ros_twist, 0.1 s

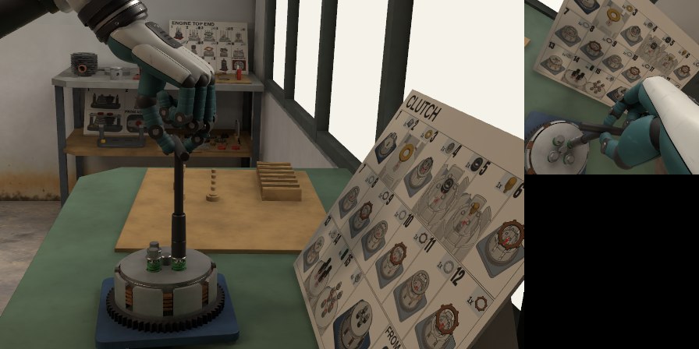R 568 -335 1015, 0 2 -100, 98 -20 0, 0, tips 15 36 121, 19 56 121, 7 44 72, -10 40 64, -21 39 58. Base. Camera 572 -1003 1175, 13 95 -28, 99 -12 4

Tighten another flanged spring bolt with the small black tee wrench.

twist: {linear: {x: -0.003, y: -0.003, z: -0.004}, angular: {x: 0.24, y: -0.17, z: -2.12}}
gripper: {position: 0.000}
thumb: {thumb_x: -0.009, thumb_y: -0.067, thumb_z: 0.045}
index: {index_x: -0.014, index_y: 0.063, index_z: 0.045}
middle: {middle_x: 0.000, middle_y: 0.000, middle_z: -0.012}
ring: {ring_x: 0.000, ring_y: 0.000, ring_z: -0.013}
little: {little_x: 0.000, little_y: 0.000, little_z: 0.000}
cmd_vel: {linear: {x: 0.000, y: 0.000}, angular: {z: 0.00}}
